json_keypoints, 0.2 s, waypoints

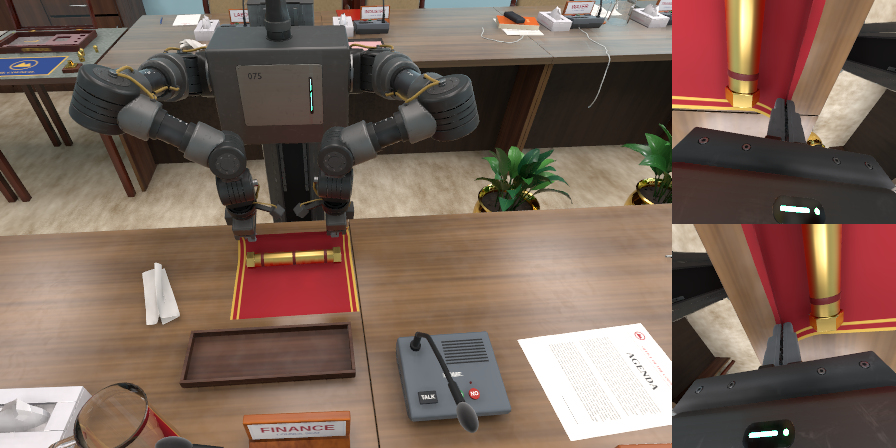R 390 -88 819, -26 0 -97, 97 2 -26, 2. L 384 127 818, -25 0 -97, -97 -2 25, 2. Base. Camera 1151 100 1557, -73 3 -68, 4 100 0
{"right": {"points": [421.1, -88.2, 934.5, 379.6, -88.7, 821.4, 400.7, -88.2, 815.8]}, "left": {"points": [414.2, 127.7, 933.9, 373.1, 127.0, 820.7, 394.2, 127.4, 815.1]}, "base": [0.0, 0.0, 0.000]}

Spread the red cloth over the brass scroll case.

{"right": {"points": [445.2, -87.7, 939.4, 393.3, -88.6, 830.7, 412.0, -88.1, 823.6]}, "left": {"points": [439.7, 128.4, 937.7, 387.9, 127.1, 829.0, 406.6, 127.5, 821.9]}, "base": [0.2, 0.0, 0.000]}
